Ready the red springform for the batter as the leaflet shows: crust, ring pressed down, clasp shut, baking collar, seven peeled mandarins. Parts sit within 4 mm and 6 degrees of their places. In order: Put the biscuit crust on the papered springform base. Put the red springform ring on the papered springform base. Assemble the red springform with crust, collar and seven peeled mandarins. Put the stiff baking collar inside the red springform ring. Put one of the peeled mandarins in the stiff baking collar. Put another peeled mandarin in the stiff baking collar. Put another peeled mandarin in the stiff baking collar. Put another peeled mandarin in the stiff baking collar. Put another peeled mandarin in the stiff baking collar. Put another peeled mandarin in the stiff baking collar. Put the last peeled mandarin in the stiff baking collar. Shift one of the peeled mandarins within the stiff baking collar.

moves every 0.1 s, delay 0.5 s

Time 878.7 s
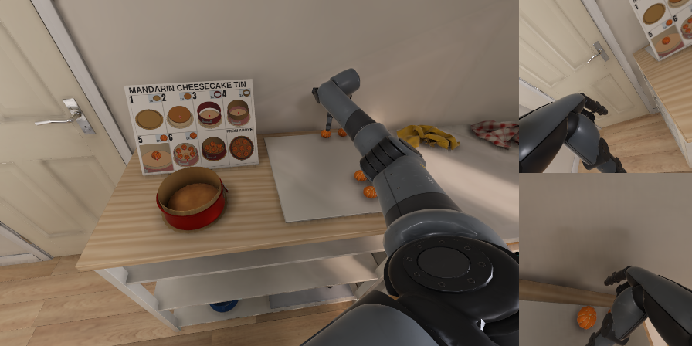C543 R580608444501600503537497593071t517487622i529605624m506544576r487540570e572569327 L360592298498600501547501412066t517511623i528400625m506456575r487460567e383553184 E472543

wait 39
Rt500508502i499494502
Rt500514502i499487502
Rt500517501i498484501
Rt500513500
Rt500509500i499491500
Rt500510500i499492500m500500499
R500501500t500502500i500499500
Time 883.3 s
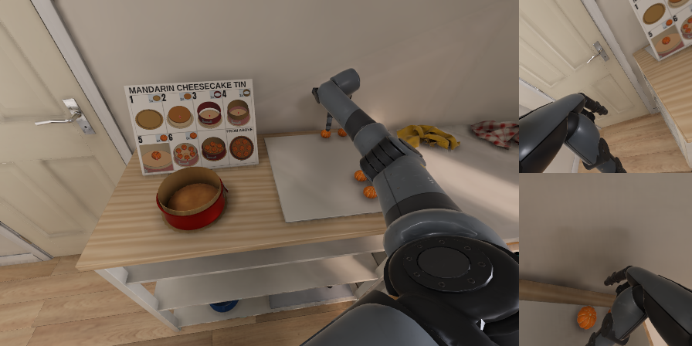C543 R580608444501600503537497593069t517488622i529604624m506544575r487540567e572569327 L360592298498600501547501412066t517511623i528400625m506456575r487460567e383553184 E472543

R500508500t500505500i500498500
R500517500t500497500i500501500
R500524500t500498500
R501525501
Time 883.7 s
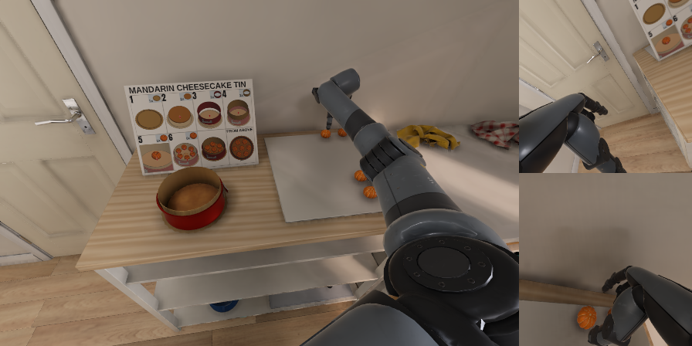C543 R580608444501600503537497593043t517506624i527587625m506544575r487540567e572569327 L360592298498600501547501412066t517511623i528400625m506456575r487460567e383553184 E472543

R500521500
R499513500
R500507500
R499503499
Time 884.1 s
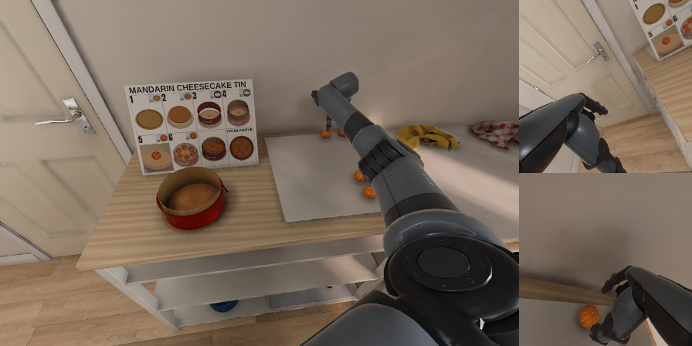C543 R580610444501600503537497593036t517511624i527584625m506544575r487540567e572570327 L360592298498600501547502412066t517511623i528400625m506456575r487460567e383553184 E472543

hold
hold
hold
Rt500501500i500499500
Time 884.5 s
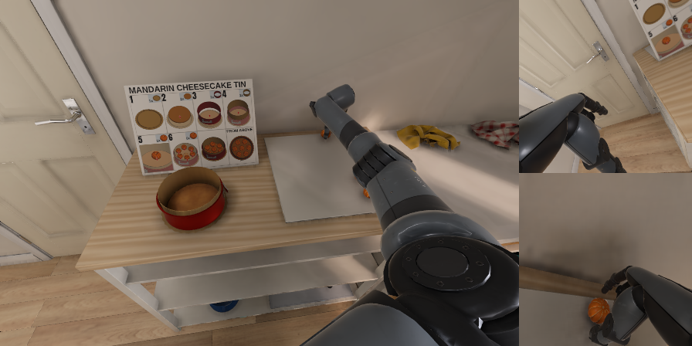C543 R580620444501600503537497593038t517509624i527584625m506544575r487540567e569573327 L360592298498600501547501412066t517511623i528400625m506456575r487460567e383553184 E472543

Rt500507500i499493500
Rt500511500i499489500
Rt500510500i499489500
Rt500509500i499494500
Rt500507500i499494500
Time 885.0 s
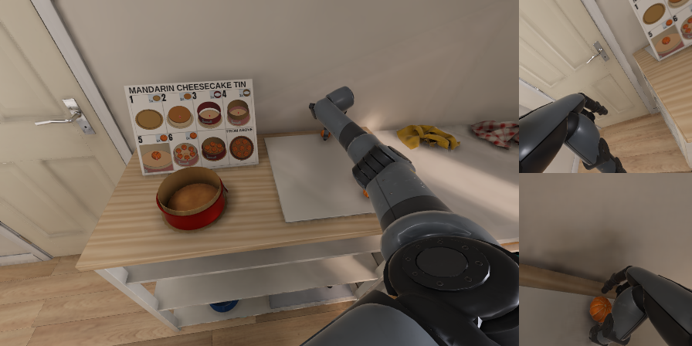C543 R580621444501600503537497593038t517509624i527584625m506544575r487540567e569573327 L360592298498600501547501412066t517511623i528400625m506456575r487460567e383553184 E472543

Rt500501499i499493498
Rt501506499i499487497m500500497r500500497
R501499500t502511497i499484495
R501489500t502514497i499487496m500500497r500500497
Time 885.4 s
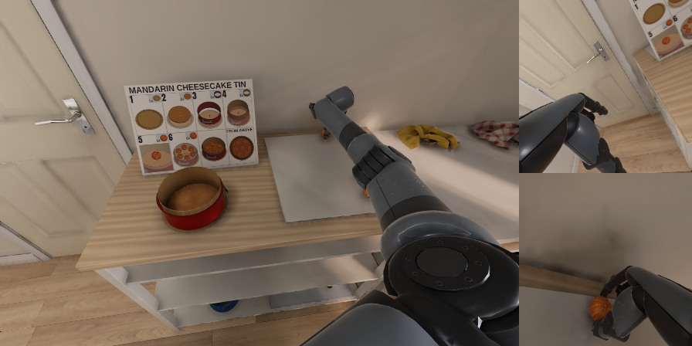C543 R580621444501600503537497593023t517519624i526573625m506544575r487540567e569573327 L360592298498600501547501412066t517511623i528400625m506456575r487460567e383553184 E472543

R499478499t502517496i499485496m500500497r500500497
R488473491500498500500t502517497m500500497r500500497
R476472482500495500500m500500497r500500497e530504487
R469475475500493500500m500500497r500500497e531505485
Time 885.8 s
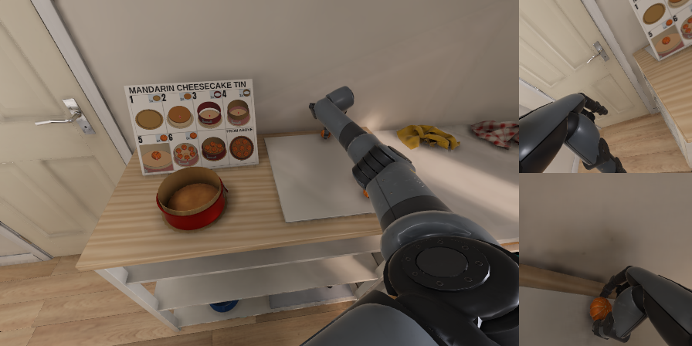C543 R580621444501600503537497593022t516518624i526569625m506544573r487540565e569573327 L360592298498600501547501412066t517511623i528400625m506456575r487460567e383553184 E472543

R465480472499492500500e525505486
R461484471499492500500t504515497m500500497r500501498
R459486471499492500500
R459487471499492501500
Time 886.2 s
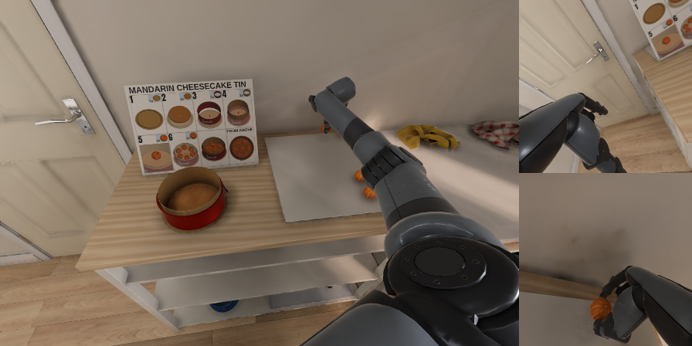C543 R576612441501600503535497594020t515520623i525569624m506544569r487540561e574573325 L360592298498600501547501412066t517511623i528400625m506456575r487460567e383553184 E472543

R459488470499491501500m500501498r500501499
R459489470499491500500
R460490470499492500500
R459492469499492501500r500501499e501502498
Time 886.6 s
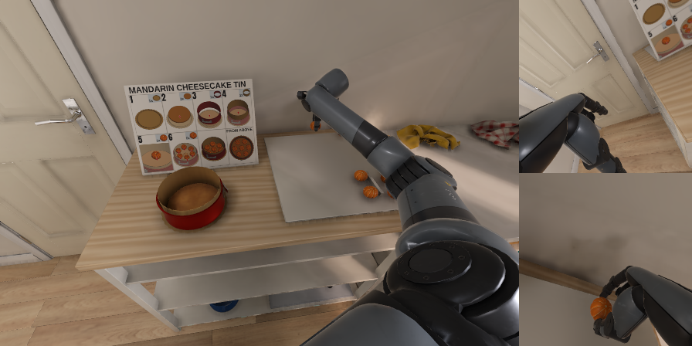C543 R560603430501600504524496597020t516520623i526569625m506544566r487540559e585575319 L360592298498600501547501412066t517511623i528400625m506456575r487460567e383553184 E472543

R458494468499491501500e499502499
R460495469499491500500e496503501
R460495469499491500500e494503503
R459495470499491500500
